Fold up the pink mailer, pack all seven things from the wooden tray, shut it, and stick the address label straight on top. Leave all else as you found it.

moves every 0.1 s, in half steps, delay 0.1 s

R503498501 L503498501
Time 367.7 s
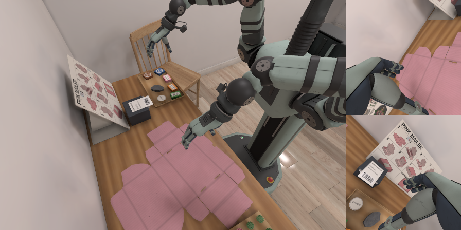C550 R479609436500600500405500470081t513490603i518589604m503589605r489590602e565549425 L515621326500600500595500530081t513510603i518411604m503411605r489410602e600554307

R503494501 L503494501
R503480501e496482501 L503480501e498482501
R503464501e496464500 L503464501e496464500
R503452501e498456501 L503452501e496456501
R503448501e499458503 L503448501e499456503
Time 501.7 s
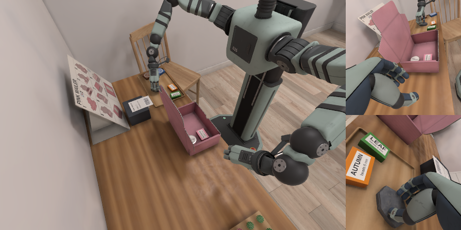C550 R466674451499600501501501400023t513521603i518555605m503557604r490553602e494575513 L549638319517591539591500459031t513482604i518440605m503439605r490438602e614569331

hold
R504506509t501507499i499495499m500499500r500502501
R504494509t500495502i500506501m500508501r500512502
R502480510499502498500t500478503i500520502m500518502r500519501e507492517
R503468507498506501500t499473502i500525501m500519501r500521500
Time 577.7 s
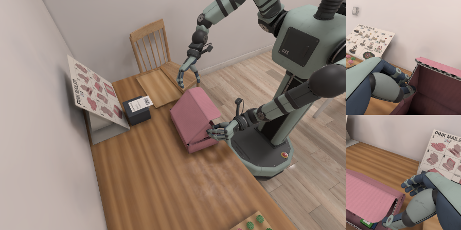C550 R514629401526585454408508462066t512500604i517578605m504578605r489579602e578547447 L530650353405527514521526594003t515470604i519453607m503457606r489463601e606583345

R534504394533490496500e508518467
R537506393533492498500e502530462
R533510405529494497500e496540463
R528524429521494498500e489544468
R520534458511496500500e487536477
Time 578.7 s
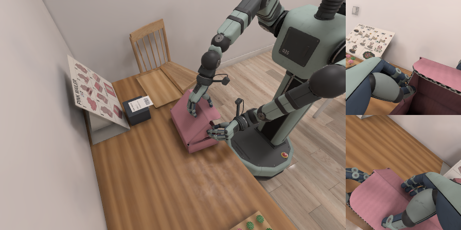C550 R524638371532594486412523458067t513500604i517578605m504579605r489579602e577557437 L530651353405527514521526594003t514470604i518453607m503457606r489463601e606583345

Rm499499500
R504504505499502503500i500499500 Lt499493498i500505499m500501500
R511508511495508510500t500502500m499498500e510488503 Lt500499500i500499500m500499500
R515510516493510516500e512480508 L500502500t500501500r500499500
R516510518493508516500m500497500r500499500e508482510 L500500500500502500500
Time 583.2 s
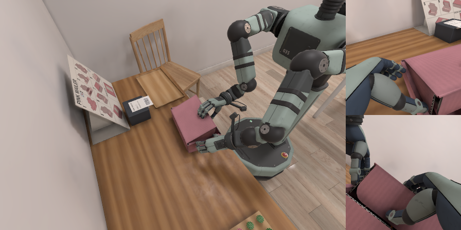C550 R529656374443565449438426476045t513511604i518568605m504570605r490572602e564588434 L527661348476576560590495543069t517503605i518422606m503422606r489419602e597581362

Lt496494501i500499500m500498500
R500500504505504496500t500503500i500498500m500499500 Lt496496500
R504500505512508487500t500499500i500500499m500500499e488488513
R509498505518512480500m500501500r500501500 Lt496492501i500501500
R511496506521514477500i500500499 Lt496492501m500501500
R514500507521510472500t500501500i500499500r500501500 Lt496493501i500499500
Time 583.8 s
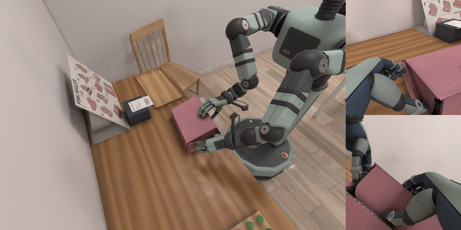C550 R531655375447575460428435473051t514509605i518571605m504573605r490573602e562584436 L526662348475576560590496543070t517504604i518422606m503420606r489419602e597581362

R510504509518506469500t499500500i500499501m500499500r500501500 Lt496494501m500500499
R510508509516502466500t500496500i500502501m500502500r500504500e483472533 Lt496495501i500498500m500499500
R509510507515502462500r500505500
R507510506513500463500t500497500i499501500m500500499r500503500 Lt496496500
R504510505511500468500r500501500 Lt496492501i500501500m500501500
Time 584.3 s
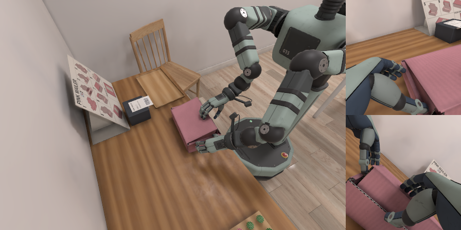C550 R534657377472593475412465469058t513506605i518575605m504579605r490578602e559577444 L526662348475576560590496543071t517504605i518421606m503420605r489419602e597581362

R503514503509500473500m499496500r500498500 L505492502498502501500t496493501i499500500m501500500
R503520503508500477500r500497500 L513462490494506502500t496497501i500497500m500498500r500498500
R502520506505500485500m499494500 L518440480487512505500t497498500i500501500m500503500r500503500
R502516506502500493500m499494500 L524440480480518508500t499499499i500502499m500505499r500505500
R503510503 L527456487475522508500t500499499
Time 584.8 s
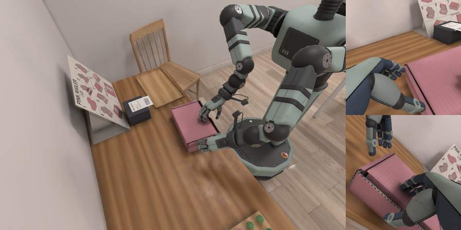C550 R535662378491598482407485466058t513506605i517575605m503578605r490575602e557577447 L529654345478580556593500536066t513500605i518421606m503421605r489420602e599575362

Rm500495501 L526470494471522509500t500498500i500503500m500505500r500505500
R499488503500500500500 L524478495471522509500t500496500i500505500m500505501r500505500
R496454506499500503500m500494501 L521482494471524509500t500495500i500506500m500505500r500505500
R479436517496500512500t500503500i500496500m500498500r500496500 L520480492471524509500m500505500r500505500
R455446539494500522500t500507500i500493500m500497500r500492500 L524480495471522509500t500496500i500505500m500505500r500505500e505486502
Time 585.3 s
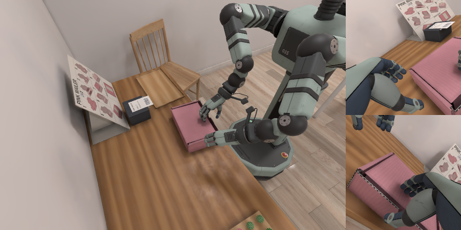C550 R533655379487597481408481466055t513506605i517574605m503572606r490574602e557572450 L536646341480591536598517511053t513494605i517428605m503430605r490429602e600570366

R433466554493498526500t500510500i500490500m500494500r500490500 L524480495471522509500t500496500i500505500m500505500r500505500e508482499
R417482561491498527500t500511500i500489500m500491500r500489500 L522480496471522509500t500496500i500505500m500505500r500505500e513476495
R412490561492498529500t500503500i500495500m500489500r500495500 L522482496471522509500t500496500i500505500m500505500r500505500e513476495
R417492561492498529500t500503500i500495500m500494500r500495500 L526484494471522507500t500496500i500505500m500505500r500505500e516476492
R418492560492498529500t499500500i500499500m500500499 L525484492475520508500t500496500i500505500m500505500r500505500e513480490
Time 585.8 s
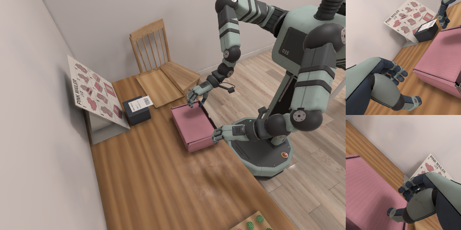C550 R514649392466591475415459467034t513516605i517562605m503562606r490563602e552570466 L541642339478596517596524488041t513489605i517435605m504437605r490435602e603562365

R418496560492498529500t500505499i500496499m500500499 L519488495481516505500t500496500i500505500m500505500r500505500e507490495
R416496559492498529500t500501500i500499500m500498500 L512492497486510503500t500495500i500505500m500505500r500505500
R413496558492498529500m500500501 Lt500495500i500505500m500505500r500505500
R415494557492498529500t500504499i500498500m500499500 Lt500495500i500505500m500505500r500505500
R423494556492498529500t500501500i500499500m500499500 L503500501t500495500i500505500m500505500r500505500
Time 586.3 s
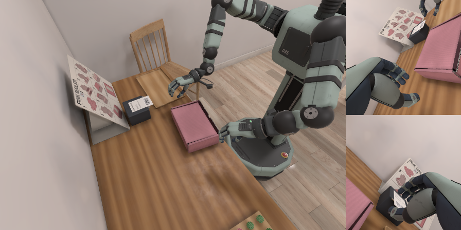C550 R490648409444576469430436469030t513518604i517560605m503561605r490560602e551570471 L544640337475597506593526475027t513483605i517442605m504444605r490443602e605560366

R434494550492498524500t500503500i500498500 Lt500495500i500505500m500505500r500505500
R451494539494498517500t500499500i500501500 Lt500495500i500505500m500505500r500505500
R470496527496498512500t500499500 Lt500494500i500505500m500505500r500505500
R488496513 Lt500495500i500505500m500505500r500505500
Lt500494500i500505500m500505500r500505500
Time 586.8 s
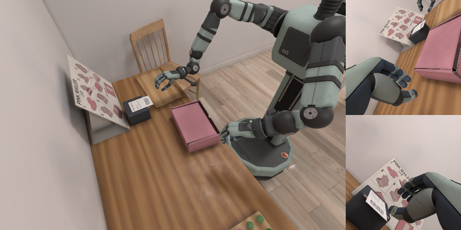C550 R475646419432564465443423471028t513519604i517559605m503560605r490560602e550575467 L544640337475597507594525475010t513475605i517451605m504453605r490451602e604560366

Lt500494500i500505500m500505500r500505500
Lt500494500i500506500m500504500r500505500
R497514497498500505500r500498500 Lt500494500
R486540493493500514500t500504500i500498500m500498500 Lt500494500
R478560487488500520500t500501500i500499500r500499500 Lt500497499i500503499m500501499
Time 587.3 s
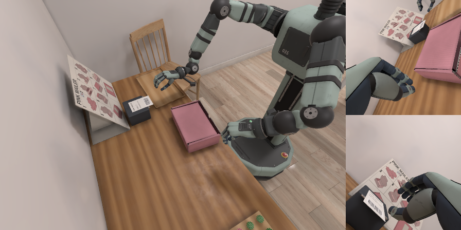C550 R473650418429560463447420473027t513520604i517559605m503560605r490559602e549582465 L544640337475597507594525475000t513467605i517457606m504458605r490458602e604560366

R473566487487500522500t500502500m500499500r500499500 Lt500493497i500505498m500502499
R473556485490500519500t500506499i500497499m500498499r500497500 Lt501491497i500506498m500502499
R468532485494500513500t500502500i500498500m500497500r500498500 Lt501488495i499508497m500503498
R466508484i501500500m500499500r500498500 Lm500503499
R466500484t500504499i500498500m500498500
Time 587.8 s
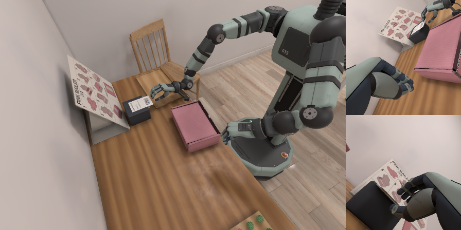C550 R465662414422547459458412478020t513524604i517557605m503556605r490556602e548606462 L544640337475597507594525475000t512464604i518458606m503459604r490458602e605560366

R475498486500502500500t500500501i500499500 L503498501500502500500t502490496
Rt500501500i499500500m500499500
Rt500505499i500497500m500498500
Rt500499500i500499500m500499500
Rt500502500r500496500
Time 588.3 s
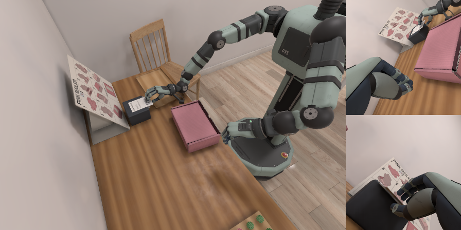C550 R460662412421547460458412479015t513527604i517555605m503555605r490556602e549610462 L544640337476597507593525475000t512464604i517458606m503460605r490458602e605560365

Rt500498501m500499500r500499500
Rt500502500i500497500m500496500r500497500
Rt500503500r500496500
R503498501m500495500
Rt500503500i500497500m500495500r500496500
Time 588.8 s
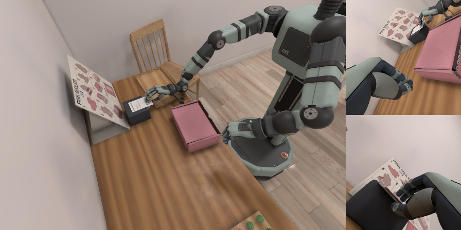C550 R460662412421547460458412479011t513528604i517552605m503551605r490551602e549610462 L544640337476597507593525475000t512464604i517458606m503460605r490458602e605560365

Rt500503500i500497500m500495500r500496500
Ri500497500m500495500r500496500
Rt500503500i500496500m500499500r500496500
R503498501t500503501m500501500r500495500
Rt500503500i500496500
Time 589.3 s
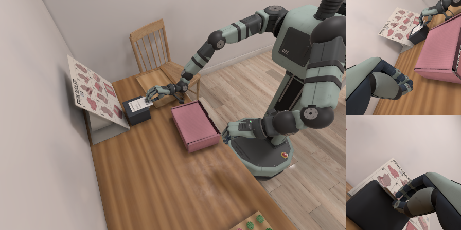C550 R460662412421547460458412479002t513532604i517547605m503547606r490545602e549610462 L544640337476597507593525475000t512464604i517458606m503460605r490458602e605560365

Ri500496500r499500500
Ri500499500m500499499r500499499
Rt500508498i500498499m500497499r500498499
Rt501513495i500495497m500496498
Rt501515494i500493497m500495498
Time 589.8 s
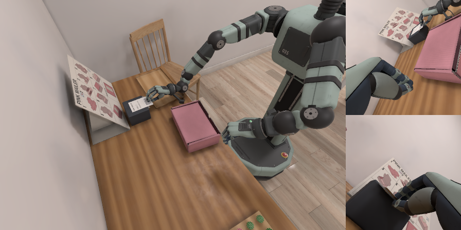C550 R460662412421547460458412479000t513533605i518546605m503547605r489545602e549610462 L544640337476597507593525475000t512464604i517458606m503460605r490458602e605560365

Rr501497499
R508494503t501512495r501496498
R514484507i499493497m501495498
R521472509t501511496
R527456513r500498499
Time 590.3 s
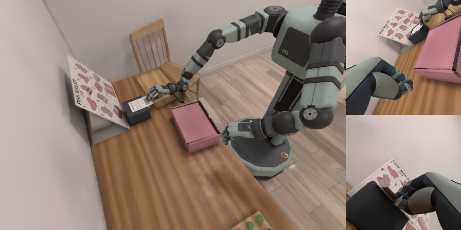C550 R461660412421547460458412479000t513536604i518545605m503545605r490543602e548604462 L544641337476597507593525475000t512464604i517458606m503460605r490458602e605560365

R525444514
R525438514
R529428508
R536416499501500497500
R554428485501502497500
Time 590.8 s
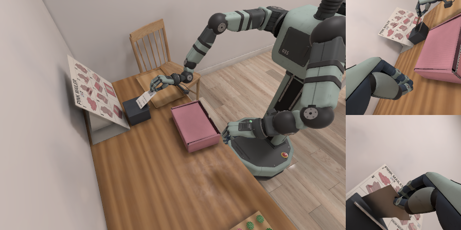C550 R468644415421547460458412479000t513536604i518545605m504545604r490542601e549582463 L544640337476597507593525475000t512464604i517458606m503460605r490458602e605560365

R577460465500504500500
R590486450500504500500
R592498440500506500500
R592504438500506500500 L493502503500504500500
R592502440500506500500 L478506511499512498500
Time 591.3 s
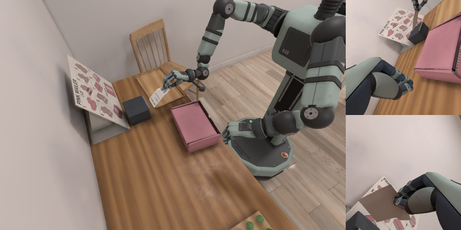C550 R490636403420548464456412480000t513536604i518545605m504545604r490542601e552574462 L544640337476597507593525474000t512464604i517458606m503460605r490458602e604561365

R596502443500506500500 L464508517499520498500
R598502442500506500500 L452510519499524496500
R597504440500504500500 L446508521499528496500
R595504441500504500500 L448504525499528496500
R585502449500504500500 L456502524497526499500
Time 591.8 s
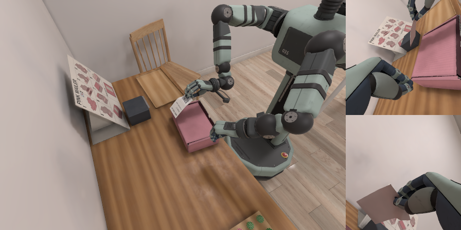C550 R515637387419548468455412482000t513536604i518545605m504545604r490542601e551584457 L532643342481598511586522455000t512464604i517458606m503460605r490458602e602571358

R564502462500504500500 L465502520497520499500
R541500478 L478500515499512498500
L490498508
R504498500
hold
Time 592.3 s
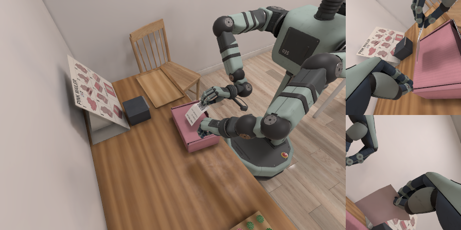C550 R527638379418549470454413483000t513536604i518545605m504545604r490542601e552589452 L525643345484598512580520444000t512464604i517458606m503460605r490458602e601579354

hold
hold
L503498503
R499498503 L504498505
R500498504
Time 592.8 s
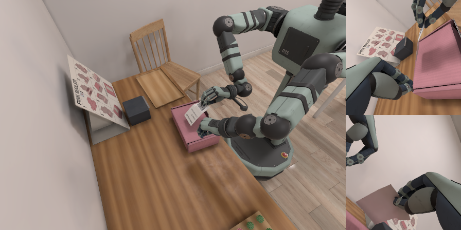C550 R527638379418549470454413483000t513536604i518545605m504545604r490542601e552589452 L525643345484598512580520444000t512464604i517458606m503460605r490458602e601579354

hold
hold
hold
R487510499505500502500
R473520496509500505500
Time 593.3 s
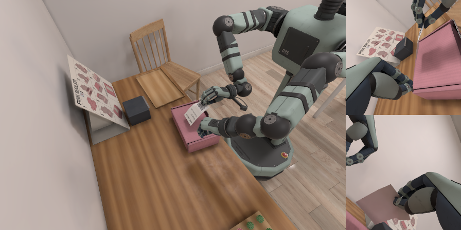C550 R526638379418549470455413483000t513536604i518545605m504545604r490542601e552589452 L525643346484598512580520444000t512464604i517458606m503460605r490458602e601579354

R471522497510500505500
R474518500510500503500
R486510501
R496502501
hold
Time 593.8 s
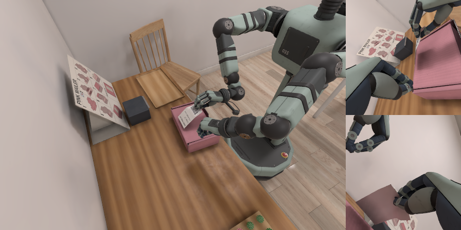C550 R520643379416548474457413477000t513536604i518545605m504545604r490542601e552591451 L525643346484598512580520444000t512464604i517458606m503460605r490458602e601579354

hold
R512518502500502500500
R521538505500504500500 L501500508
R524548506 L486508531
R523548508 L472516559
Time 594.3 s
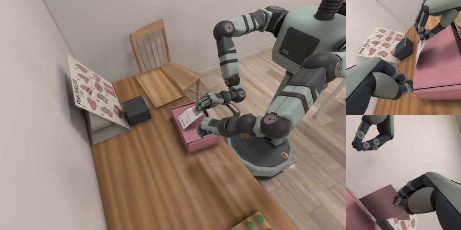C550 R522648379416548475457413477000t513536604i518545605m504545604r490542601e554596448 L524644347484598512580520444000t512464604i517458606m503460605r490458602e600579356

R520546513 L457524582
R519540514 L450530591
R512524508 L454536591
L468542582
R503498501t501510496i499492497 L481540561
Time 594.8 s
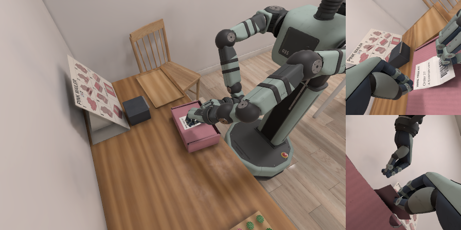C550 R526658381416548475457413477000t513536604i518545605m504545604r490542601e555601445 L512653370484598512580520444000t512464604i517458606m503460605r490458602e595585368

L489536539
L498532518
L503530507
L504516500
hold
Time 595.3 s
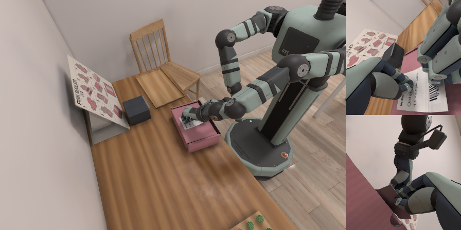C550 R526658381416548475457413477000t513536604i517545605m504545604r490542601e555601445 L510660375483598512580521444000t512463603i517458606m503460605r490458602e593590370

L504510500t502491497
hold
Rt501507498i500494498m500498499
Rt500502499i500498499m500499499
Rt500499500i500501500m500501500
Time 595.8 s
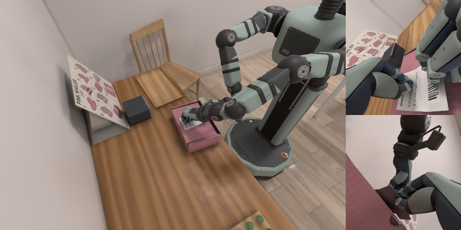C550 R527658381416548475457413477000t513536604i517545605m504545604r490542601e555601445 L510660375483598512580521444000t512463603i517457606m503460605r490458602e593590370

Rr500501500
Ri500501500m500501500r500502500
Rt500499500i500501500m500502500
Rt500497500i500503500m500504500r500504500
Rt500491500i500507500m500507500r500509501
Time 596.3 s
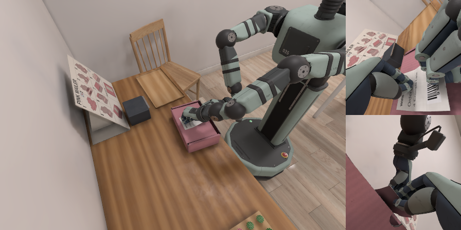C550 R527658381416548475457413477000t513534604i517547605m504547604r490544601e555601445 L510660375483598512580521444000t512463603i517457606m503460605r490458602e593590370

Rt500488500i500507501m500507501r500509501
Rt500489500r500508501
Rt499491500
Ri501501500
R505500502
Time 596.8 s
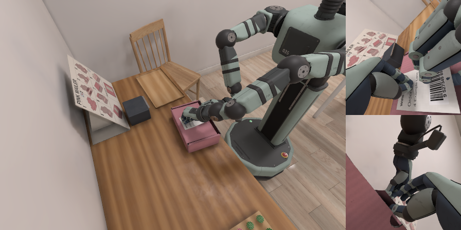C550 R526658381416548475457413477020t514522604i517554606m504554605r490555602e555601445 L510660375483598512580521444000t512463603i517457606m503460605r490458602e593590370

R516500507t498497500
R529498512t498498500
R536494520501500497500t498498500
R534490527502498493500t498499500
R518480540502498482500t499501500
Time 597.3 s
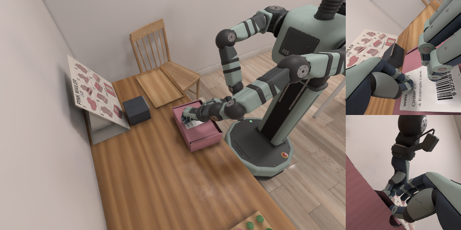C550 R531657384417549475456413477021t512520604i518554605m504554605r490555602e555599446 L510660376483598512580521444000t513463603i517457606m503460605r490458602e593590370

R495476552502498473500t500503500e464462568
R484472558505498468500t501503500e462460588
R482468563506496467500t501500500i500503500m500504500r500503500e464468615
R477466572506494467500t501495500i500507500m500507500r500507500e470480643
R473470573505492470500t500491500i500510500m500510500r500509500e480508663
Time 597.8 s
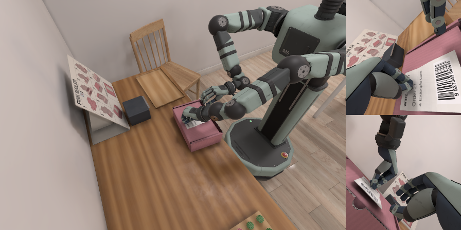C550 R530651399433570475435429472021t512522604i518556605m504556605r490556602e546590474 L510660376483598512580521444000t513462603i517457606m503460605r490458602e593591370

R478478554505492481500t500489500i500511500m500511500r500511500e496524631 L507506502
R483488533505494490500t500489500i500511500m500511500r500511500e502524581 L512502502
R488492520504496494500t500488500i500511500m500511500r500511500e506526554 L515498500500502500500
R491492516502496495500t500488500i500511500m500511500r500511500 L517494500
R494492517502496495500 L516490502
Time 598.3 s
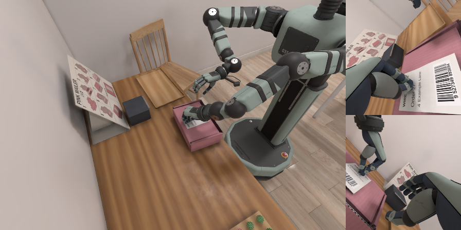C550 R525647410446580475428440466054t512506604i518573606m504573605r489573602e546598498 L511660376484598512580520443000t512463603i517457606m503460605r490458602e593587372

R493492520502498495500 L515488505t502493497i500507497m500501499
R494494517500496496500 L515488505t502492497i500508497
R491492516500496496500 L512490504t502491497m500502499
R493490514502496495500 L512494502
R490492519 L512498502
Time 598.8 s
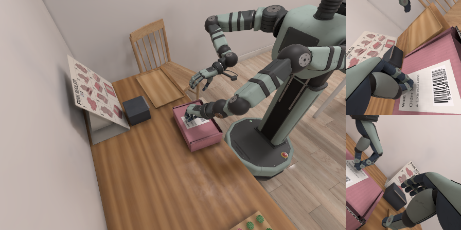C550 R523645414451583475426445462066t512500604i518578606m503578605r489579602e554620512 L514658377483598512580520443000t512462604i519457606m503460605r490458602e594583374

R487490520503498497500 L512500502t501493497i498507497m501501499
R488490518503496497500 L512502502
R487494522502498495500 L512502502t501492497
R488492520502498495500 L510502503i499508497m500502499
R490494519502498495500 L510502503
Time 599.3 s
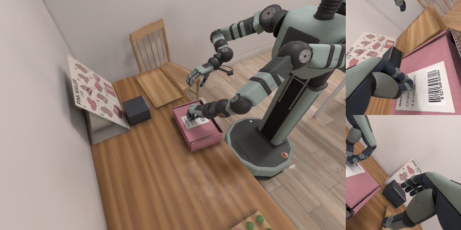C550 R519643420456586475425449458066t512500604i518578606m503578605r489579602e562635513 L516659378484598512580520443000t512463604i517457606m504459605r490458602e594581376

R490492519503498497500 L510502503
R490492519503498497500e492482501 L510502503e500498496
R484488526505496491500e480460510 L510510503e504504488
R478482537506492489500e479440523 L507518502e502508482
R484484530505494491500e485452523 L506516500
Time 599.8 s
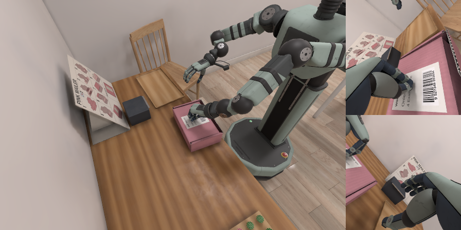C550 R516641426461589477423455455066t512500604i518578606m503578605r489579602e560628516 L518660379483598512580520443000t512462604i517457606m503459605r490458602e594580375

R494492513
L516496502e506484498
L533480506e512456497
L539480511t502492497e514454499
L537498513e510474494
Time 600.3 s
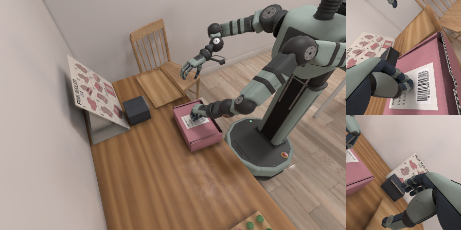C550 R514640429464591477423458452066t512500604i518578606m503578605r489579602e559625517 L523658380483598512580520443000t512462603i517456606m503459605r490458602e596573375

L525514509e505494485
L510522503e501510480
R502500499 L504516499e500512483
L504508499
hold
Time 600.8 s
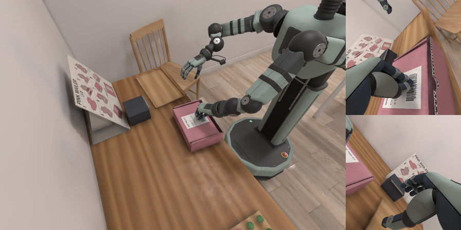C550 R514640429464590477423457452066t512500604i518578606m503578605r489579602e559625517 L526661381483598512580521443000t512461603i517456606m503459605r490458602e597572372

hold
hold
hold
R502498495
hold
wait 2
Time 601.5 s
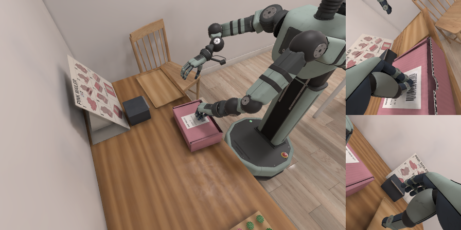C550 R514640429464590477423457452066t512500604i518578606m503578605r489579602e559625517 L526661381483598512580521443000t512461603i517456606m503459605r490458602e597572372

L507474495500498500500
L511442485500494500500t502493497
L524430463501486502500t501503500i500498500m500492501r499491502
L542440438501476502500t500523503i501478502m499476503r499480502
L549454423501468502500t500535502i501469501m499466502r499466500
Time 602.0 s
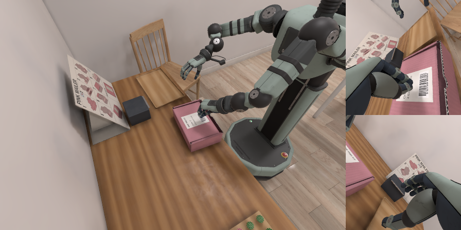C550 R514640429464590477423457452066t512500604i518578606m503578605r489579602e559625517 L530649374481598510585521452003t512467604i518452607m503451606r489449604e603560372

L550466414501464502500t500533500i500471499m500474500r501473498
L549472412501464504500i499483497m501485498
L548474410501464504500m501492498r501493498
L552474409501464502500
R504498499 L552476413501466502500
